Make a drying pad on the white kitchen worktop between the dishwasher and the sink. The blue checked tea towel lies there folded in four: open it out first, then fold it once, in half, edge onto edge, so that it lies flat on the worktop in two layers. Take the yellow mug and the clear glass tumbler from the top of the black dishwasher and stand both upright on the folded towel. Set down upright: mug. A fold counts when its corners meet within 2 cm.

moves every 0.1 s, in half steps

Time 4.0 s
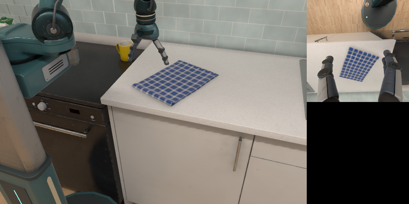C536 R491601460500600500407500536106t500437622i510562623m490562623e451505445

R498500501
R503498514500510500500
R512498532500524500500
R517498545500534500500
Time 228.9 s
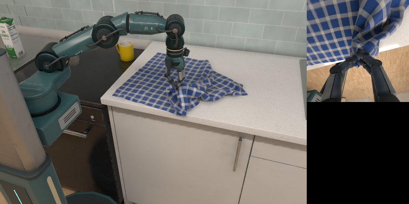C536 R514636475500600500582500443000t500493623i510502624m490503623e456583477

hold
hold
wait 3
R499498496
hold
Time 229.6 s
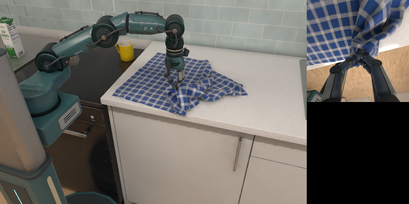C536 R514636474500600500582500443000t500493623i510502624m490503623e456583477

hold
R499500498
hold
R497488497500498500500
R493466492500494500500
R485450489500492500500
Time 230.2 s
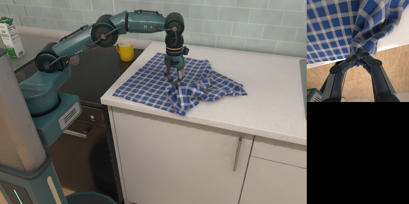C536 R513633474500600500583499444000t500493623i510502624m490503623e456581477

R479444489501490502500
R477444490501490502500
R475446490500490500500
R473452491500490500500
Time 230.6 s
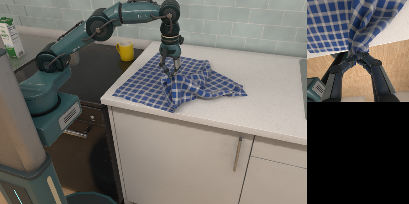C536 R509622472500600500587500450000t500493622i510502624m490503623e452575476

R471462492500490500500
R477476496
hold
R497496499501498502500
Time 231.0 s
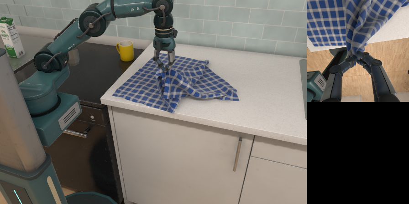C536 R504616471500600500589500454000t500493622i510502624m490503623e449572476

hold
R499500498500500500500
hold
hold
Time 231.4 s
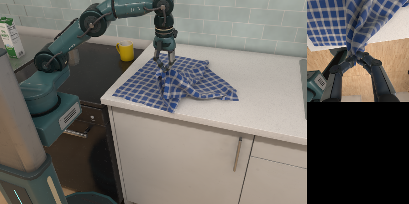C536 R505616471500600500589500455000t500493622i510502624m490503623e449572476

hold
hold
R482512505500494500500
R464528512500490500500
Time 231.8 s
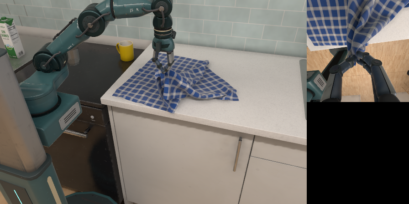C536 R503618472500600500590500457000t500493622i510502624m490503623e447572477

R451540517500488500500e446504510
R451546517500488500500e443506509
R455552517500486500500e449506507
R459554516500486500500
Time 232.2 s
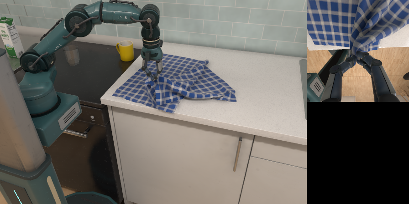C536 R494627476500600500594500465000t500493622i510502624m490503623e436573479

R463556516500488500500
R467556515500490500500
R474548510500490500500
R481536507500492500500
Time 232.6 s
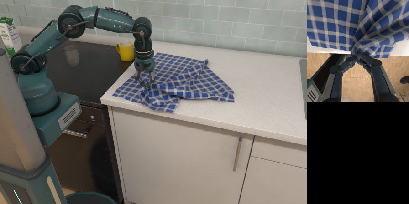C536 R486640479500600500596500473000t500493622i510502624m490503623e430574479

R491520504
hold
hold
hold
R499500498
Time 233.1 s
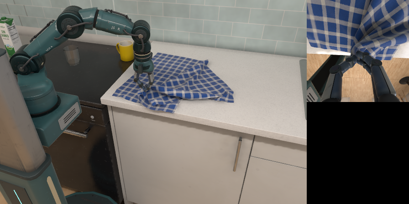C536 R485642480500600500597500474000t500493622i510502624m490503623e429574479

R499498498500502500500
R502492499500516500500
R504484499500530500500
R503482497500536500500
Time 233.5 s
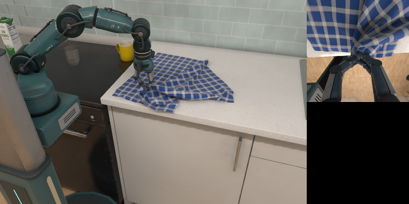C536 R486639480500600500592499460000t500493622i510502624m490503623e429573479

R501482497500536500500
R502484499502538499500
R502484499502538499500
R501488497501538502500e502502499
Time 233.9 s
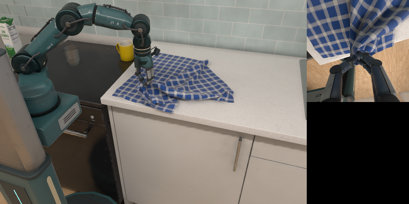C536 R486636480501600500577500437000t500493622i510502624m490503623e429571479

R501492497501536502500
R501498497500536500500
R501500497500538500500
R501502497500538500500
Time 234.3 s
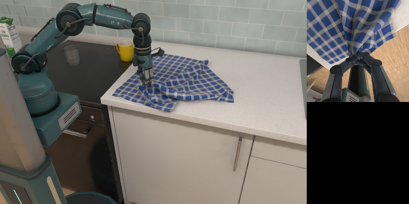C536 R486636480500600500557500418000t500493622i510502624m490503623e429572479

R500506500500538500500i500476485
R499518503500536500500
R500530504500534500500
R500540504500526500500
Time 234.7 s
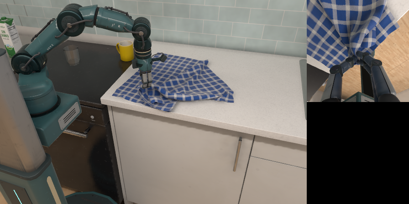C536 R486640481500600500534500406000t500493622i510502624m490503623e429572480

R498542505500516500500
R499528503
hold
hold
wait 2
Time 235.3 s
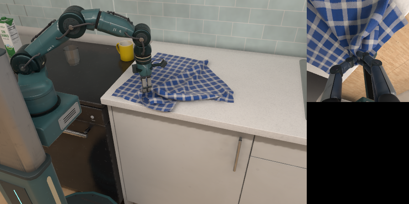C536 R485645481500600500530500404000t500493622i510502624m490503623e430574480

hold
R502500499
R504500499
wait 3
R488506509500494500500
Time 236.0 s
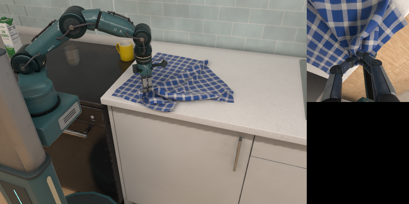C536 R486645482500600500530500404000t500493622i510502624m490503623e430574480

R477514519500488500500
R473520523500486500500e479506506
R477520519500488500500
R487514509
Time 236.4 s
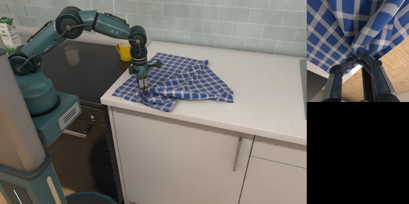C536 R481649486500600500538500408000t500493622i510502624m490503623e426575481

hold
hold
hold
Rt500528481m500479487
Rt500519488i500486491m500488493
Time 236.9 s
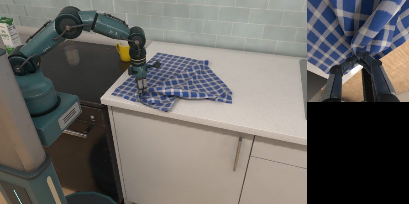C536 R480650486500600500539500408000t500493622i510502624m490503623e426575481

Rt500501496i500504497m500505498
Rt500486500i500518499m500517500
Rt500484501i500519500m500519501
Rt500484501i500517500m500516501
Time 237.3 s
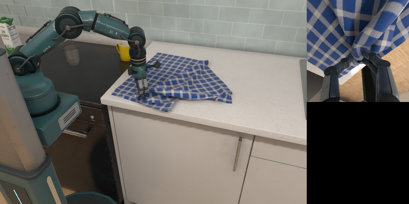C536 R480650486500600500539500408023t500481622i510518623m490518623e426575481

Rt500493500i500508500m500507500
Rt500498500i500502500m500502500
Rt500501500
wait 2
R502474499
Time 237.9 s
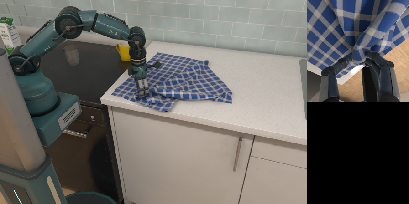C536 R480649486500600500539500408030t500477622i510522623m490522623e426575481

R503450497500502500500
R508448488500512500500
R516462481501524502500
R523478476503530501500
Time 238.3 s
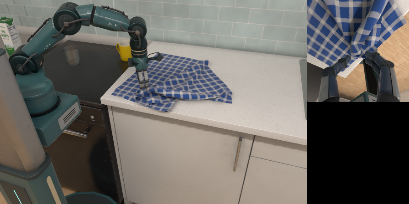C536 R483640484500600500527500404030t500477622i510522623m490522623e426572481

R526494473500534500500
R525500471500536500500
R525502471500536500500
R525502471500534500500
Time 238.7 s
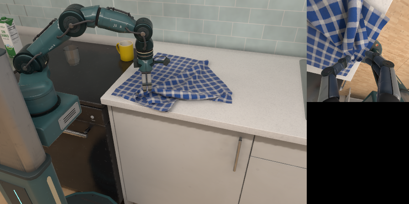C536 R487639479500600500505500400030t500477622i510522623m490522623e431573479

R525504471500534500500
R529508474500526500500
R530512478500516500500e527524492
R521510488502508499500e521518494
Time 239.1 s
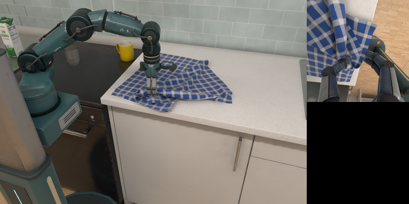C536 R494642474500600500485500401030t500477622i510522623m490522623e437576477

hold
hold
R499498498
R499500498500498500500t500498500i500502500m500501500
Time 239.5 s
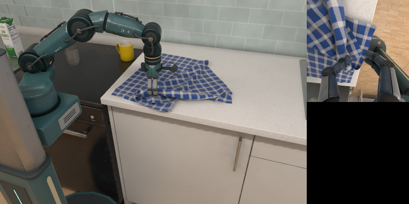C536 R494642474500600501484501401030t500477622i510522623m490522623e438576477

R497510499498486501500
R494520502497474499500
R493524503499470498500m500501500
R491524504500470500500
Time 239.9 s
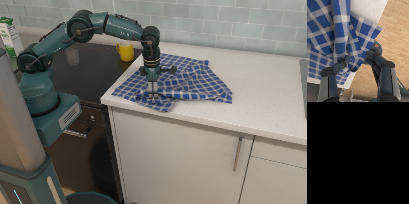C536 R493646474500600500502500400033t500475622i510524623m490523623e437577477

R494532502500478500500
R497538499500488500500
R499534498
R500524500
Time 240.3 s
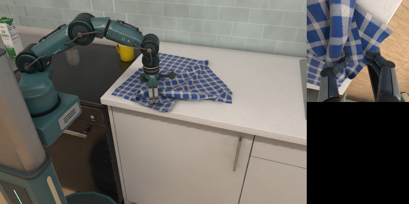C536 R493652475500600500511500401034t500475622i510524623m490524623e437580478

R500514500
R499504498
hold
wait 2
Rt500504500i500495500m500495500
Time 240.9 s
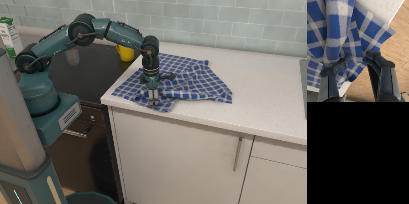C536 R492654475500600500510500401033t500476622i510524623m490523623e438580477

hold
Rt500504500m500495500
Rt500504500i500495500m500495500
Rt500504500m500495500
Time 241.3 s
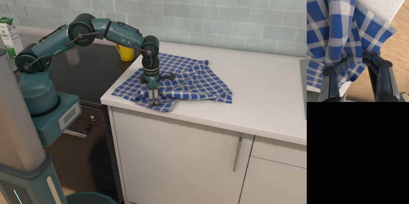C536 R492654475500600500510500401023t500480622i510518623m490517623e438580477

Rt500504500i500495500m500495500
Rt500504500i500495500m500495500
Rt500505500i500495500m500495500
Rt500505500i500495500m500495500
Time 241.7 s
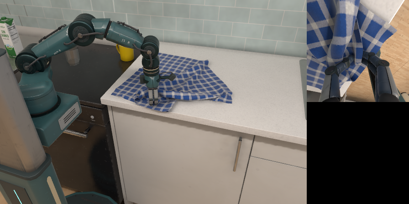C536 R492654475500600500510500401013t500485622i510512623m490512623e438580477

Rt500505500i500495500m500495500
Rt500505500i500495500m500494500
R501502497t500506500i500495500m500494500
Rt500506500i500495500m500493499
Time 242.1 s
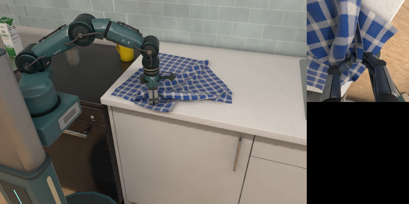C536 R493654475500600500510500401006t500488623i510508623m490509625e438580477

Rt500501499i500495500m500492499
Rt500501499i500494500m500491499
Ri500493499m500493499
Rt500503499i500498499m500498499
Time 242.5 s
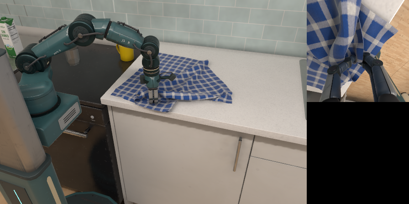C536 R493654475500600500510500401000t500488623i510504624m490502624e438580477

Rt500514494i500490495m500491495
Rt500524487i500483490m500483490
Rt500529482i500478486m500478486
hold
hold
hold
Ri500481488
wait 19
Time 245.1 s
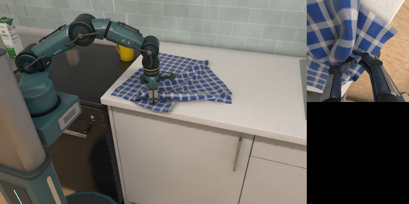C536 R493654475500600500510500401000t500492621i510501622m490501623e438580477

R507474495
R516446492500498500500
R527426487500494500500e516486498
R537420484501488502500e526492496
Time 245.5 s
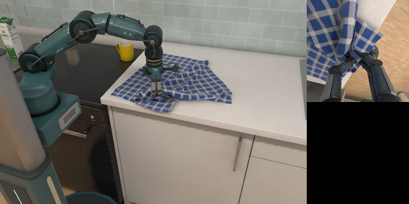C536 R497642473500600499514499401000t500492621i510501622m490501623e439578477

R545418483501484502500
R549420483500482500500
R551422482502480499500
R553422482502478499500
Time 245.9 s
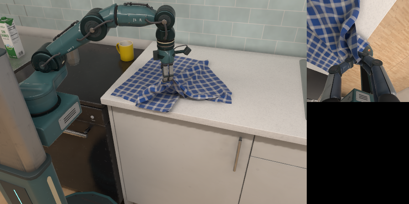C536 R507625470500600500527500404000t500492621i510500622m490501623e449576476

R555426481500476500500
R557428480500474500500
R556436478502472499500
R552446480502474499500
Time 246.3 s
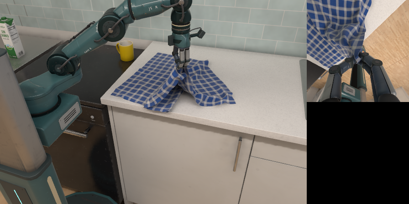C536 R519611466500600500546500411000t500493621i510500622m490501623e464575471

R546452480502476493500
R542454482502476482500e526484468
R539454485503476473500e501472474
R537456486501478470500e488474481
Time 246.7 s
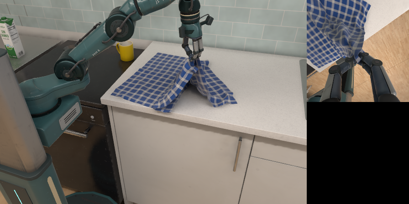C536 R529601463513599501560493420000t500493621i510500621m490501623e470572464

R535460484499480468500e489484489
R533464485497482471500
R524474491498486477500
R510486494
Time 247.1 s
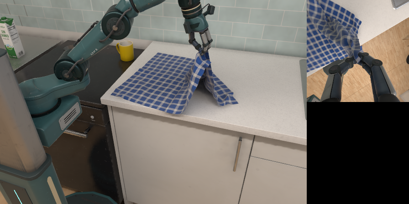C536 R536595460531595502567480428000t500493621i510500621m490501623e469569462

R501494497500498496500
hold
hold
hold
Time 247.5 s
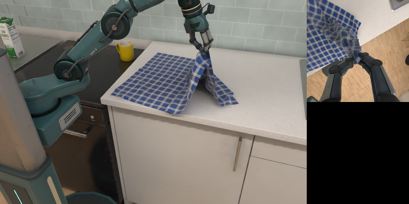C536 R536595460531595503567480428000t500493621i510499621m490501623e468569462

hold
R494500500
R492500501
R494498502
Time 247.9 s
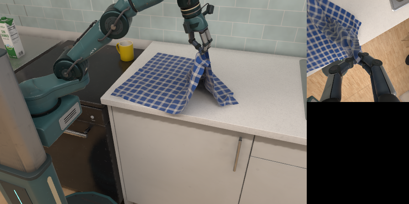C536 R536595460531595503567480428000t500493621i510499621m490501623e467569463

hold
hold
hold
hold
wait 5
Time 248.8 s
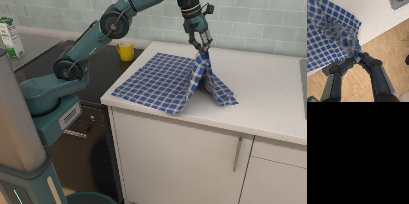C536 R536595460531595503567480428000t500493621i510499621m490501623e468569463

hold
hold
hold
hold
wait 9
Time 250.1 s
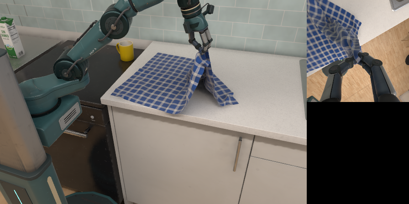C536 R536595460531595503567480428000t500493621i510499621m490501623e468569463

hold
hold
hold
hold
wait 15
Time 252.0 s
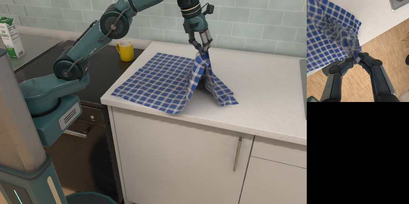C536 R536595460531595503567480428000t500493621i510499621m490501623e468569463

hold
hold
hold
hold
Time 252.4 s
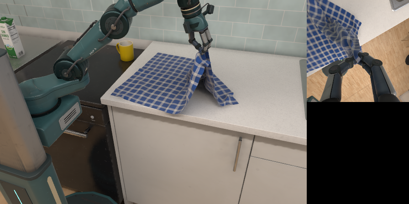C536 R536595460531595503567480428000t500493621i510499621m490501623e468569463

hold
hold
hold
hold
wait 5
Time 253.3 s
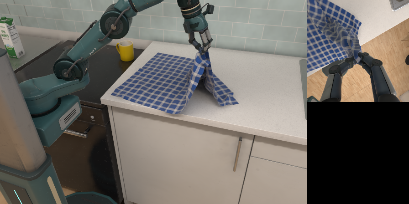C536 R536595460531595503567480428000t500493621i510499621m490501623e468569463

hold
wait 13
R516498496501498491500
R536498495501496485500
R547498493501496480500
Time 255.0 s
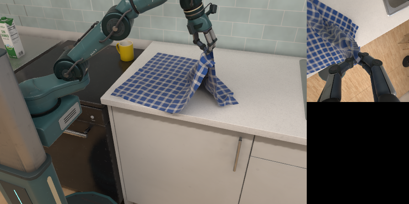C536 R541595460538593504566476429000t500493621i510499621m490501623e469570462

R547498495500496478500
R541496495499496481500
R530496495498498484500
R516498496500498489500
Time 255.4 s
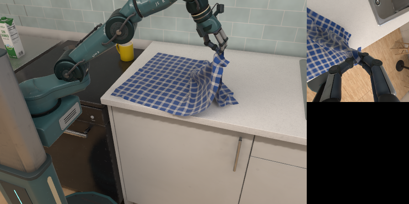C536 R550595459549587504564467431000t500493621i510499621m490501623e471572461

R504498500
hold
R497498499
hold
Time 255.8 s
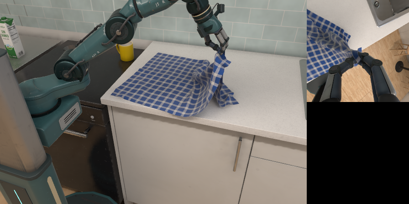C536 R550595459550587505564467431000t500493621i510499621m490501623e471573461

hold
hold
hold
hold
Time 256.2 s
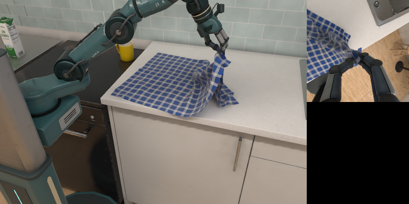C536 R550595459550587505564467431000t500493621i510499621m490501623e471572461

hold
hold
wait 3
R493496498
R473490502498498507500
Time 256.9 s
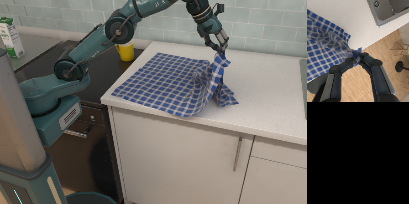C536 R550595459550587505564467431000t500493621i510499621m490501623e471572461

R450482504497496514500
R432474507496494517500
R421472507495492521500
R417474508494490524500
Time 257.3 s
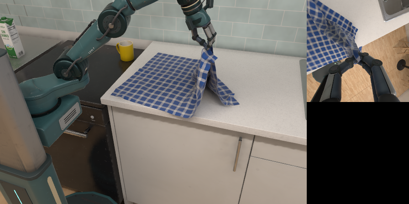C536 R537590460539592504571473435000t500493621i510499621m490501623e465567462

R419480507493488526500e480484510
R425492512494488528500
R434508517495488532500
R443524520495490536500t500524484e500492506
